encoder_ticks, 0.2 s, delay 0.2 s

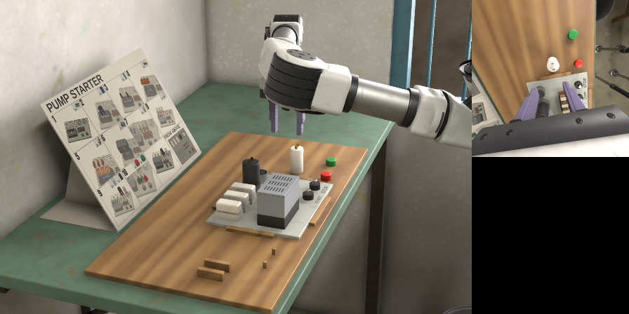R joints -38 106 89 104 74 87 13, 711 -129 133, 0 0 -100, -98 -19 0, 48. Torso joints 588. Camera -36 1311 791, 48 -78 -41, -86 -51 -3
1615,3253,3065,3235,2892,3036,2196,48,588

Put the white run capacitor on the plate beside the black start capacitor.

1662,3233,3099,3244,2920,3005,2146,48,588
